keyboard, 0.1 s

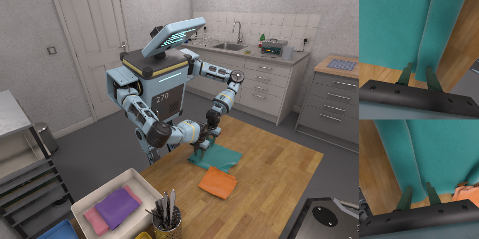R 85 859 914, -1 100 2, 82 2 -57, 35. L 174 860 1046, -4 100 3, -82 -5 57, 35. Base. Camera 1651, -2 54 84, 100 4 0

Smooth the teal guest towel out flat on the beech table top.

R> a7 r2 w5 k1 l2 z3 L> a7 r3 w4 k1 l2 z3
